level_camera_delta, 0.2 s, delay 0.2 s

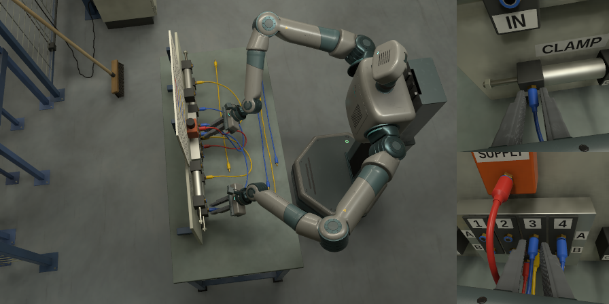R -162 1692 789, -79 57 -21, -11 21 97, 23. L -129 1727 441, -71 70 -8, -11 0 99, 23. Base. Camera 2715, -4 93 38, 100 4 0

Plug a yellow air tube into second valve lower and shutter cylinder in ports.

R562449518500506499500 L556440505500494500500
